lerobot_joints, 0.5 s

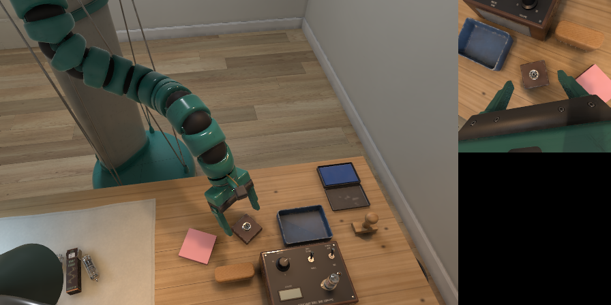R joints 25 9 -27 22 -46 -29 -12, 746 -209 49, 49 -8 -87, -16 -99 0, 90. Torso joints 679. Camera 925 -526 796, -35 50 -79, 81 59 1
{"j1.pos": 24.7, "j2.pos": 9.1, "j3.pos": -26.7, "j4.pos": 21.8, "j5.pos": -45.8, "j6.pos": -28.9, "j7.pos": -12.1, "grip.pos": 82, "t1.pos": 679.2}

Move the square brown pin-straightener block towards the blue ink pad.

{"j1.pos": 28.1, "j2.pos": 9.5, "j3.pos": -25.7, "j4.pos": 19.3, "j5.pos": -42.9, "j6.pos": -26.8, "j7.pos": -7.7, "grip.pos": 82, "t1.pos": 679.2}
